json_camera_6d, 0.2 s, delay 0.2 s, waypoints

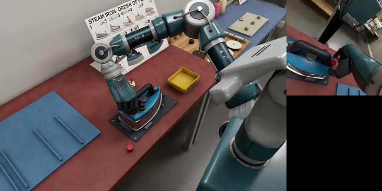R -54 45 791, 0 69 72, 64 56 -53, 26, tips 15 18 124, 16 75 126, 7 43 74, -10 41 66, -21 39 59. Base. Camera 707, 0 -69 -72
{"arm": {"position": [-0.054, 0.045, 0.791], "rotation": [0.769, -0.459, 0.445, 0.639, 0.558, -0.530], "gripper": 0.026, "thumb": [0.015, 0.018, 0.124], "index": [0.016, 0.075, 0.126], "middle": [0.007, 0.043, 0.074], "ring": [-0.010, 0.041, 0.066], "little": [-0.021, 0.039, 0.059]}, "base": [0.000, 0.000, 0.000]}

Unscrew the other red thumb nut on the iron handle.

{"arm": {"position": [-0.055, 0.046, 0.791], "rotation": [0.761, -0.471, 0.446, 0.649, 0.550, -0.526], "gripper": 0.019, "thumb": [0.015, 0.023, 0.124], "index": [0.016, 0.070, 0.126], "middle": [0.006, 0.043, 0.073], "ring": [-0.010, 0.041, 0.066], "little": [-0.021, 0.039, 0.059]}, "base": [0.000, 0.000, 0.000]}
